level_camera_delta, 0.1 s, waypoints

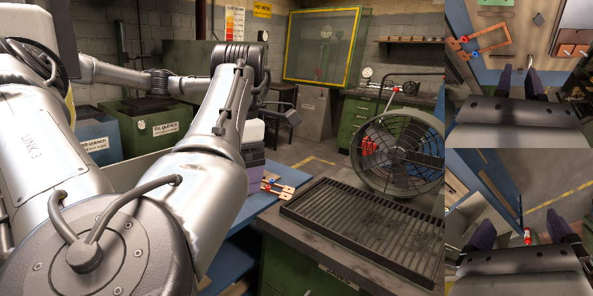R 25 211 418, 0 100 0, 42 0 -91, 94. L 59 315 977, -1 100 0, -59 0 81, 27. Base. Camera 510, 1 37 93, 100 -3 0

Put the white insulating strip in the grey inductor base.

R500500500 L504532531500499500494 B500500500
